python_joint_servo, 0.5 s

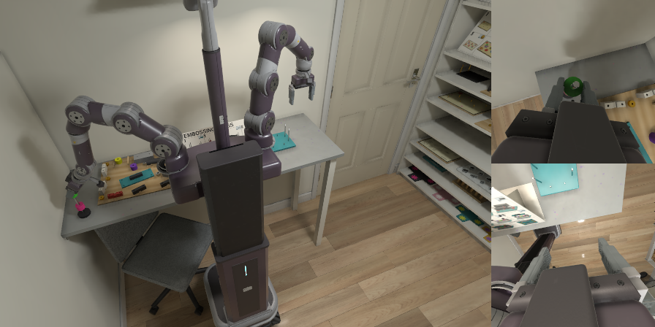R joints 59 12 -2 118 0 53 -59, 230 -470 387, 0 0 -100, 0 -100 0, 94. L joints 67 48 18 101 -5 -27 2, 269 659 153, 28 58 -77, 90 -44 1, 34. Torso joints 958. Base. Camera -912 182 1094, 73 -22 -65, -33 -94 -5
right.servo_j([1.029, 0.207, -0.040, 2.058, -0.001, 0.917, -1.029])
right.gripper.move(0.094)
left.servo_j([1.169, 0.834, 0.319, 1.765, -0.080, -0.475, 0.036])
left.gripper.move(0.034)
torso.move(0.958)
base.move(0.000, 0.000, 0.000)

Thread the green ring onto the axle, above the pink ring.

left.servo_j([1.167, 0.867, 0.329, 1.743, -0.074, -0.496, 0.032])
left.gripper.move(0.000)
